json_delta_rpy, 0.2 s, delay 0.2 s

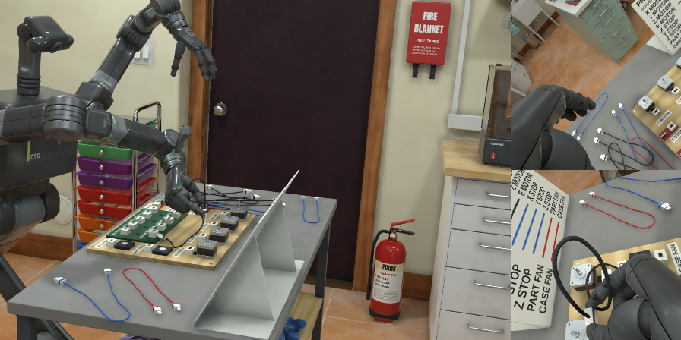R 632 1 959, 79 17 -60, 1 -96 -26, 3, tips 7 34 124, 19 59 126, 6 45 63, -11 43 56, -22 42 51. L 405 268 1261, 0 0 -100, -100 0 0, 96, tips 15 12 123, 21 -106 124, 4 -106 125, -13 -107 122, -28 -104 102. Base. Camera 1518 -1408 1498, -45 86 -25, 88 48 5

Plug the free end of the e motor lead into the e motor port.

{"right": {"position": {"x": -0.7, "y": 1.6, "z": -12.4}, "rotation": {"roll": -4.3, "pitch": -0.9, "yaw": 3.7}, "grip": 0.00, "thumb": {"thumb_x": -0.9, "thumb_y": -3.1, "thumb_z": 1.9}, "index": {"index_x": -0.5, "index_y": 3.8, "index_z": 2.1}}}
